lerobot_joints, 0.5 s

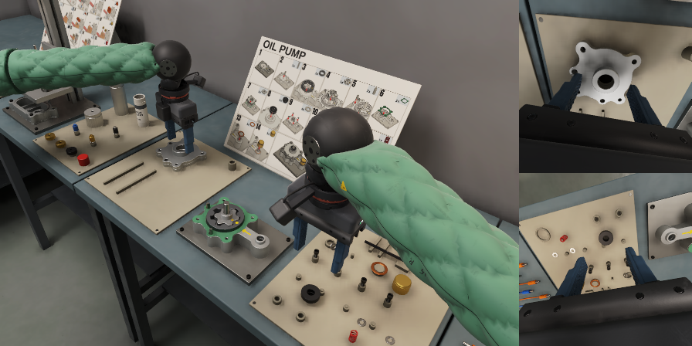R joints 97 52 -86 121 -81 96 -110, 645 -190 906, 0 0 -100, 0 100 0, 60. L joints 88 54 -83 103 90 -95 41, 780 302 835, 0 0 -100, -15 -99 0, 71. Torso joints 460. Base. Camera 251 -380 1388, 62 50 -61, 64 -77 3
{"right_j1.pos": 97.3, "right_j2.pos": 51.6, "right_j3.pos": -85.6, "right_j4.pos": 121.0, "right_j5.pos": -81.3, "right_j6.pos": 96.2, "right_j7.pos": -109.8, "right_grip.pos": 55, "left_j1.pos": 88.0, "left_j2.pos": 53.6, "left_j3.pos": -82.9, "left_j4.pos": 103.3, "left_j5.pos": 89.9, "left_j6.pos": -95.2, "left_j7.pos": 40.7, "left_grip.pos": 64, "t1.pos": 460.2, "forward.pos": 0.0, "left.pos": 0.0, "turn_left.pos": 0.0}

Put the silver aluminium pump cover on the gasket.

{"right_j1.pos": 97.3, "right_j2.pos": 51.6, "right_j3.pos": -85.6, "right_j4.pos": 121.0, "right_j5.pos": -81.3, "right_j6.pos": 96.2, "right_j7.pos": -109.8, "right_grip.pos": 55, "left_j1.pos": 88.0, "left_j2.pos": 53.5, "left_j3.pos": -82.9, "left_j4.pos": 103.3, "left_j5.pos": 90.0, "left_j6.pos": -95.3, "left_j7.pos": 40.9, "left_grip.pos": 59, "t1.pos": 460.2, "forward.pos": 0.0, "left.pos": 0.0, "turn_left.pos": 0.0}
